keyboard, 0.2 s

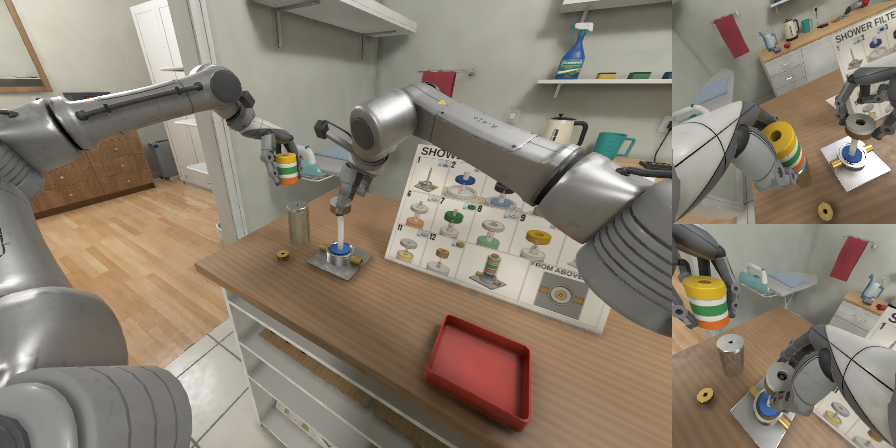R 14 239 543, -33 94 9, 26 -1 96, 40, tips 14 20 134, 26 76 135, 7 77 135, -12 46 60. L -119 198 616, 23 96 -16, -58 0 -82, 40, tips 14 -21 134, 26 -77 136, 7 -77 135, -11 -47 60. Head 35 28. Camera 1279, 0 47 88, 100 0 0

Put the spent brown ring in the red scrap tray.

R> r4 x15 L> x15
